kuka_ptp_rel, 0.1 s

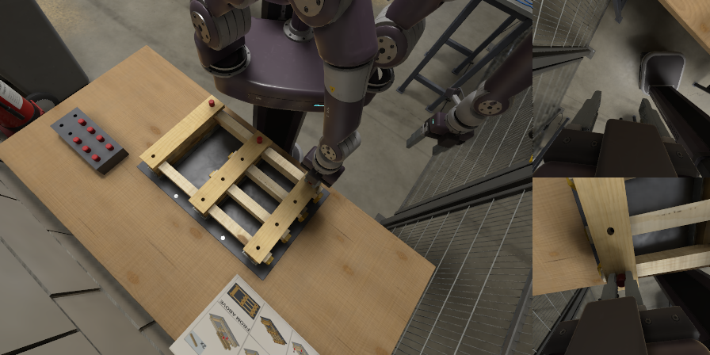R joints -47 33 25 102 0 20 83, 309 80 117, 0 0 -100, -59 -81 0, 16. L joints 59 10 34 125 0 11 -71, 188 404 156, 0 0 -100, -20 -98 0, 69. Torso joints 790. Base. Camera 562 -85 768, -36 4 -93, -6 100 7

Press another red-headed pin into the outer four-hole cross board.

R: GRIP(0.5)
